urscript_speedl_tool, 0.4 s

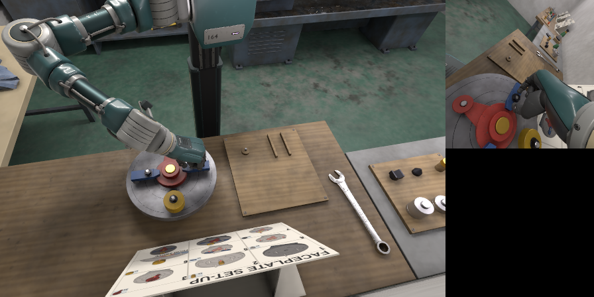R -75 622 390, -1 100 -1, 96 1 27, 14, tips 15 27 124, 15 67 125, 6 43 74, -10 41 66, -22 39 59. Base. Camera 734, 2 82 58, 100 -2 0

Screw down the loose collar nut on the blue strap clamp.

speedl(in_tool([-0.001, 0.001, 0.000, 0.00, -0.01, -2.07]), a=5)
rq_move(218)
set_thumb([0.000, 0.000, 0.000])
set_index([0.000, 0.000, 0.000])
set_middle([0.000, 0.000, 0.000])
set_ring([0.000, 0.000, 0.000])
set_little([0.000, 0.000, 0.000])
set_base([0.000, 0.000, 0.000])
